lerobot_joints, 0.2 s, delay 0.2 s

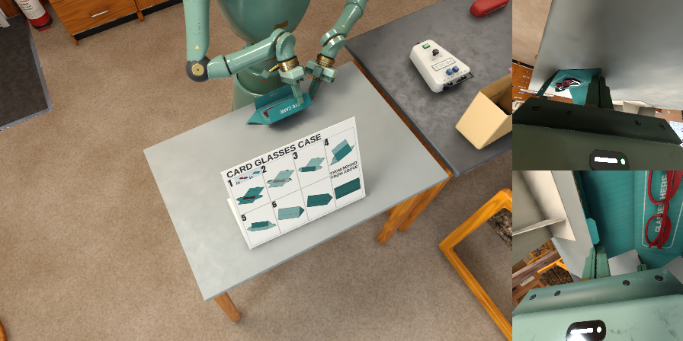R joints 42 27 -72 120 41 -113 21, 440 -80 96, 63 1 -78, -78 -1 -63, 1. L joints 19 26 -53 109 44 -61 11, 387 2 17, 34 -59 -73, 87 50 0, 0. Torso joints 324. Base. Camera 1178 -553 1201, -45 17 -88, 45 89 -6
{"right_j1.pos": 42.0, "right_j2.pos": 27.2, "right_j3.pos": -72.1, "right_j4.pos": 120.3, "right_j5.pos": 41.2, "right_j6.pos": -113.1, "right_j7.pos": 21.2, "right_grip.pos": 1, "left_j1.pos": 18.9, "left_j2.pos": 25.6, "left_j3.pos": -52.9, "left_j4.pos": 109.3, "left_j5.pos": 44.5, "left_j6.pos": -60.9, "left_j7.pos": 10.9, "left_grip.pos": 0, "t1.pos": 323.8, "forward.pos": 0.0, "left.pos": 0.0, "turn_left.pos": 0.0}

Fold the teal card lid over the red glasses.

{"right_j1.pos": 40.2, "right_j2.pos": 28.8, "right_j3.pos": -79.5, "right_j4.pos": 119.4, "right_j5.pos": 21.3, "right_j6.pos": -106.3, "right_j7.pos": 24.3, "right_grip.pos": 3, "left_j1.pos": 18.9, "left_j2.pos": 25.4, "left_j3.pos": -53.2, "left_j4.pos": 108.3, "left_j5.pos": 44.5, "left_j6.pos": -61.0, "left_j7.pos": 10.7, "left_grip.pos": 0, "t1.pos": 323.4, "forward.pos": 0.0, "left.pos": 0.0, "turn_left.pos": 0.0}
